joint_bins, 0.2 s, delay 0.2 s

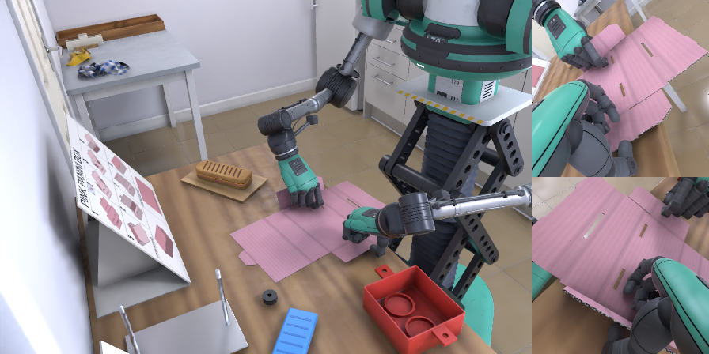R joints 23 16 -26 88 48 -94 -60, 414 -93 2, -8 -20 -98, -2 98 -20, 25, tips 16 18 106, 17 73 107, 6 43 74, -10 40 67, -21 39 60. L joints 22 36 -33 90 84 -71 -72, 415 124 6, 0 -16 -99, 0 99 -16, 15, tips 18 -25 108, 17 -66 108, 6 -44 74, -10 -40 66, -21 -39 60. Torso joints 357. Base. Camera 959 660 690, -42 -72 -55, -83 54 -8

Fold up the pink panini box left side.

128 128 128 128 128 128 128 84 128 128 128 128 129 128 128 128 128 128 128 128 128 128 128 131 129 126 137 122 128 140 0 128 127 127 128 128 128 128 128 128 128 128 128 128 128 128 128 128 128 128
